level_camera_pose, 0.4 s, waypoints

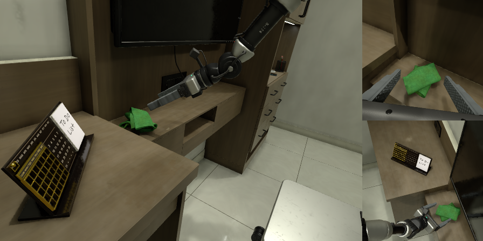R -57 263 723, -80 57 16, 20 0 98, 109. Camera 1095, 4 42 91, 99 -10 0
R486566431420557516520500598109

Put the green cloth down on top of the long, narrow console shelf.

R486565431420557516520500598109
